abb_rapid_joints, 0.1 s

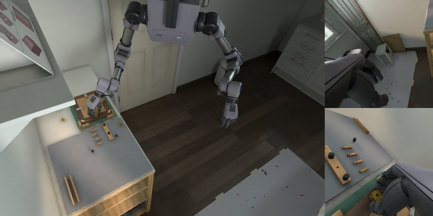R joints -17 18 98 -8 -49 43, 381 -424 64, 2 -2 -100, 87 -49 3, 28, tips 15 24 124, 22 67 126, 5 65 125, -12 42 57, -28 40 52. L joints -20 42 122 25 -59 24, 401 402 202, 0 -1 -100, -100 1 0, 34, tips 15 -23 124, 23 -71 125, 5 -71 125, -11 -40 66, -27 -38 60. Torso joints 709. Base. Camera 1228 66 1142, -68 -4 -73, -14 99 8
T_ROB_R: MoveAbsJ [-17.1,18.2,97.7,-8.4,-49.5,43.3], vmax, fine, tool0;
T_ROB_R: g_MoveTo 27.6;
T_ROB_R: Set_thumb [14.7,23.5,124.4];
T_ROB_R: Set_index [22.2,66.9,125.5];
T_ROB_R: Set_middle [5.0,65.4,125.1];
T_ROB_R: Set_ring [-11.7,42.0,56.7];
T_ROB_R: Set_little [-27.6,39.5,52.2];
T_ROB_L: MoveAbsJ [-20.4,42.3,122.1,25.3,-59.3,24.1], vmax, fine, tool0;
T_ROB_L: g_MoveTo 33.6;
T_ROB_L: Set_thumb [15.2,-22.6,124.0];
T_ROB_L: Set_index [22.7,-71.2,125.2];
T_ROB_L: Set_middle [5.0,-71.3,125.1];
T_ROB_L: Set_ring [-11.3,-40.4,65.5];
T_ROB_L: Set_little [-27.1,-37.9,59.8];
Set_torso [709.4];
Set_base [0.0,0.0,0.0];

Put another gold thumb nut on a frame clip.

T_ROB_R: MoveAbsJ [-19.7,27.8,99.9,19.0,-40.8,12.2], vmax, fine, tool0;
T_ROB_R: g_MoveTo 29.7;
T_ROB_R: Set_thumb [14.7,24.6,124.4];
T_ROB_R: Set_index [22.0,69.3,125.6];
T_ROB_R: Set_middle [5.0,69.8,125.3];
T_ROB_R: Set_ring [-11.7,40.0,64.7];
T_ROB_R: Set_little [-26.6,37.5,58.2];
T_ROB_L: MoveAbsJ [-20.3,42.1,122.1,25.1,-59.4,24.0], vmax, fine, tool0;
T_ROB_L: g_MoveTo 34.0;
T_ROB_L: Set_thumb [15.1,-22.7,124.0];
T_ROB_L: Set_index [22.7,-71.3,125.3];
T_ROB_L: Set_middle [5.0,-71.1,124.3];
T_ROB_L: Set_ring [-11.4,-40.4,65.6];
T_ROB_L: Set_little [-27.2,-38.1,59.3];
Set_base [0.0,0.1,0.0];
